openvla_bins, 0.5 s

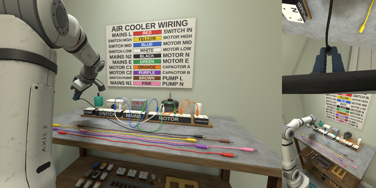R -327 16 709, -57 67 48, -23 43 -87, 10. Camera 248, 0 -99 -14

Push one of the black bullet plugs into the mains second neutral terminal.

193 97 145 192 130 100 0
